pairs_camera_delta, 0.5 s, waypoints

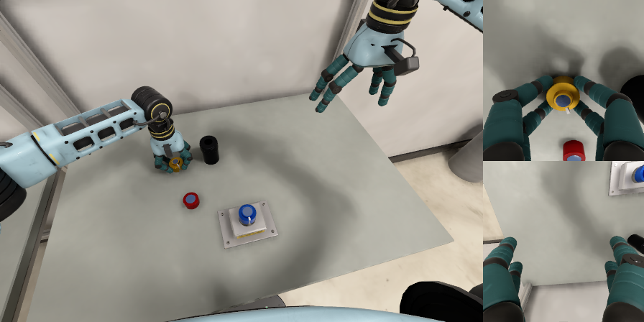R 218 -129 436, 0 58 81, -99 12 -9, 112, tips 19 -66 131, 19 66 131, -19 66 131, -19 -66 131. L -200 6 656, 0 58 81, 95 -25 18, 25, tips 19 20 131, 19 -21 131, -19 -21 132, -19 20 132. Base. Camera 556, 0 -58 -81

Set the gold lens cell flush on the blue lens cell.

R: position x=+0 y=+0 z=+0 | L: position x=+0 y=+0 z=+0 grip=-19 thumb thumb_x=+0 thumb_y=-15 thumb_z=-6 index index_x=+0 index_y=+24 index_z=-10 middle middle_x=+0 middle_y=+24 middle_z=-11 ring ring_x=+0 ring_y=-24 ring_z=-11 | base forward=+0 left=+0 turn_left=+0.0
